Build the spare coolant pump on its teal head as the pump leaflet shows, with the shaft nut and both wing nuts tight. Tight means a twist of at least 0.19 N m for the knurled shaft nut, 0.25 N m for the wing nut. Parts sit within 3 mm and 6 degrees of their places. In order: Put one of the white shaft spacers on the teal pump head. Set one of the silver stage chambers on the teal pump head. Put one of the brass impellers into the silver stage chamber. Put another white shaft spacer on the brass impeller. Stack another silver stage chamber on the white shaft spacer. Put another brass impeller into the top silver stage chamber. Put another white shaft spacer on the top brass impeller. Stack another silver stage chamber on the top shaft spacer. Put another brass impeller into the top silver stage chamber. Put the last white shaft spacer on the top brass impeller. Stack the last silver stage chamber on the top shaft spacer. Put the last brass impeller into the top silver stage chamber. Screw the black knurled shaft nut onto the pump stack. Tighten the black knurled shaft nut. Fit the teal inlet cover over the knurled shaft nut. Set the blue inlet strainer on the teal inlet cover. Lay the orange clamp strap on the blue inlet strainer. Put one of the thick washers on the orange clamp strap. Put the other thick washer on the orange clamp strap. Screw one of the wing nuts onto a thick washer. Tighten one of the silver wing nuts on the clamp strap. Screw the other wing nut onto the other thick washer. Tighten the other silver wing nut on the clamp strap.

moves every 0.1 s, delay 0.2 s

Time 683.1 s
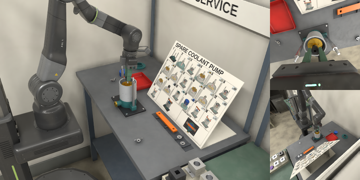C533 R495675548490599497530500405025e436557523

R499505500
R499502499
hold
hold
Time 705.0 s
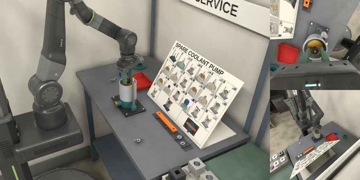C533 R496678548500600500437500422034e434556522

hold
hold
hold
R499500499500507500500
R499500499500520500500
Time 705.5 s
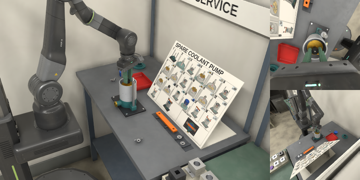C533 R496678548500600500437500422023e434556522

R499500499500535500500
R499500500500547500500
R500500500500553500500
R500500500500555500500
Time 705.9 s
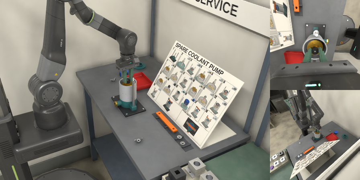C533 R496678548500600500408500461023e434556522

R500500500500556500500
R500500500500556499500
R500500500500555499500
R500500500500555500500
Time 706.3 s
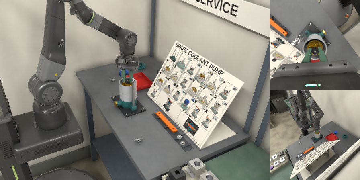C533 R496678548500600500409500542023e434556522

R501500500500556500500
R501500499500556499500
R501500499500556499500
R501500499500555500500
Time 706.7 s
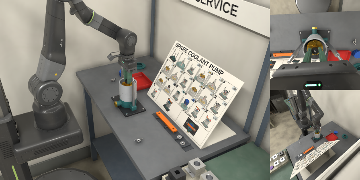C533 R495678548500600500470500595023e434556522

R501500499500555500500
R501500499500556499500
R501499499500556499500
R501499499500556500500
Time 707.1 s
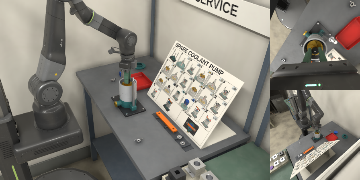C533 R496678548500600500551500586023e434556522

R500499499500552500500
R500499498500546500500
R500499499500538500500
R500500499500529500500
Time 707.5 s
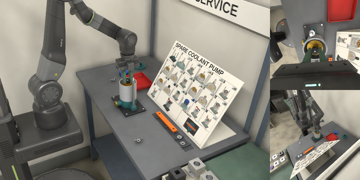C533 R496678548500600500596500528025e434556522

R500500500499521500500
R500499500500516500500
R500499500500510499500
R500499499500504499500
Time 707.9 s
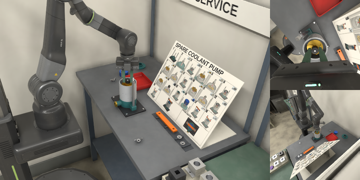C533 R496678548500600500600500493025e434556522

hold
hold
R500499500500514500500
R500499500500526500500
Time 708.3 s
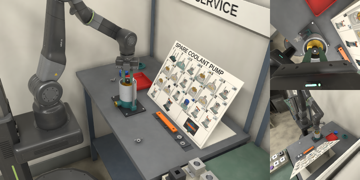C533 R496678548500600500599500490025e434556522

R500500500500523500500
R500500500500515500500
R500500499500508500500
hold
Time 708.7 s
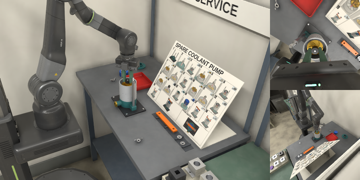C533 R496678548500600500592500461024e434556522

hold
R500500499500501499514
R500500499500501499510
R500500499500501500500
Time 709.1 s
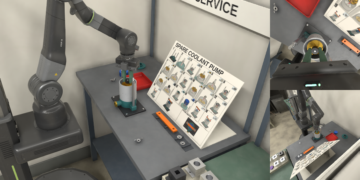C533 R496678548500600500591500459024e434556522

hold
hold
hold
hold
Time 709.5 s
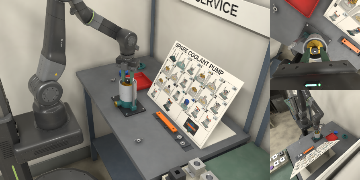C533 R496678548500600500591500458034e434556522

hold
R499492500500500500534
R499483500
R499469502500499500500
R500459507500498500500
R502458520500496500500
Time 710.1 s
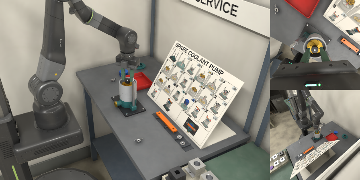C533 R496673548500600500591500458034e430554519

R503464533500494500500
R506477543500492500500
R508489549500490500500
R509500552500489500500
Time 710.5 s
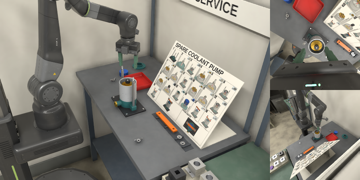C533 R497657558500600500594500465068e427554520

R508507552500490500500
R508513551501490500500
R509518550501490500500
R507522548501490500500
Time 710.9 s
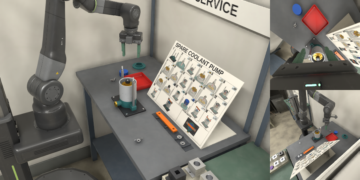C533 R501657581500600499598500480068e435559534

R505524547501490500500
R505524546501490500500
R505524546500490500500
R506525546500490500500
